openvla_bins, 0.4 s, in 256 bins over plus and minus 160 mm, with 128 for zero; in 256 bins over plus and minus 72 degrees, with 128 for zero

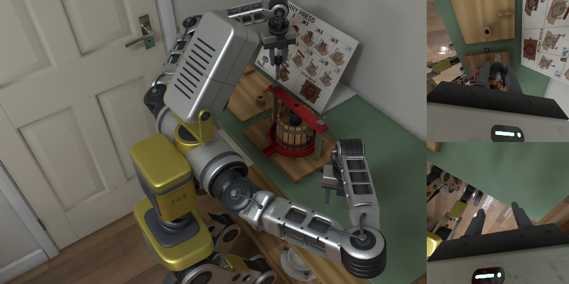R 356 165 1253, 9 69 72, 96 13 -24, 58. L 230 -289 1579, 9 69 72, 98 -21 7, 31. Base. Camera 1198, -9 -69 -72

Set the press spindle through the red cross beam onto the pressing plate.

128 128 128 128 128 128 135 154 145 86 125 108 107 49 128 128 128
